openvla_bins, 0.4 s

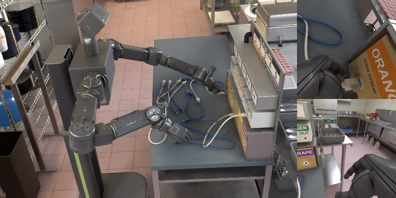R 164 159 1485, 45 41 80, 75 31 -58, 18, tips 12 18 105, 13 60 105, 6 37 62, -8 34 55, -18 33 50. L 440 -42 2033, 80 60 -7, -8 -2 -100, 18, tips 13 -18 104, 13 -61 105, 5 -37 62, -8 -34 55, -18 -33 50. Base. Camera 1178, -9 -83 -55

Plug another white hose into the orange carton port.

128 128 128 128 128 128 55 128 128 128 128 128 128 128 128 128 128 128 128 128 128 128 126 127 128 134 126 109 57 128 128 128 128 128 128 128 128 128 128 128 129 128 128 128 128 128 128
